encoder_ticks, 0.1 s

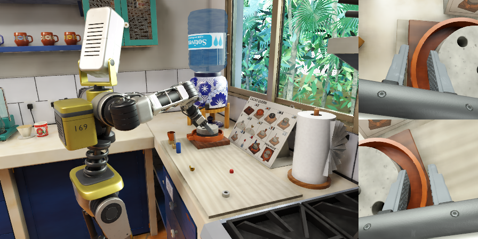R joints 98 -6 -123 58 -106 71 102, 621 -29 107, 55 -33 -77, -50 -87 1, 28. L joints 75 21 -74 52 -108 49 1, 707 126 105, 57 -30 -76, -48 -88 -1, 28. Torso joints 487. Base. Camera -255 -961 531, 56 79 -27, 81 -59 -4
3165,1979,650,2710,837,2851,3210,28,2905,2287,1201,2636,818,2608,2054,28,487,0,0,2048

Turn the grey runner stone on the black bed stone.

3167,1994,652,2722,826,2812,3179,31,2905,2300,1187,2684,779,2612,2145,30,487,0,0,2048
